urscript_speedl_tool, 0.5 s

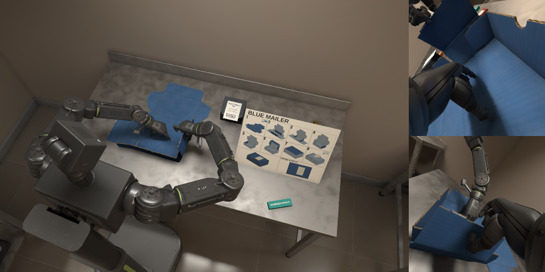R -114 1310 763, -33 94 11, -80 -34 50, 26, tips 13 13 90, 13 66 92, 5 36 62, -8 34 55, -18 33 50. L -226 1432 818, 2 100 0, -98 2 19, 58, tips 12 11 102, 13 -84 105, 5 -36 62, -9 -33 56, -18 -33 50. Base. Camera 1444, 0 87 50, 100 0 0

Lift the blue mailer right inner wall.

speedl(in_tool([-0.022, -0.078, -0.062, 0.00, 0.00, 0.08]), a=5) # right
rq_move(175) # right
set_thumb([0.001, 0.000, 0.002]) # right
set_index([0.000, 0.000, 0.000]) # right
set_middle([0.000, 0.000, 0.000]) # right
set_ring([0.000, 0.000, 0.000]) # right
set_little([0.000, 0.000, 0.000]) # right
speedl(in_tool([0.000, 0.000, 0.000, 0.00, 0.00, 0.00]), a=5) # left
rq_move(116) # left
set_thumb([0.000, 0.000, 0.000]) # left
set_index([0.000, 0.000, 0.000]) # left
set_middle([0.000, 0.000, 0.000]) # left
set_ring([0.000, 0.000, 0.000]) # left
set_little([0.000, 0.000, 0.000]) # left
set_base([0.000, 0.000, 0.000])
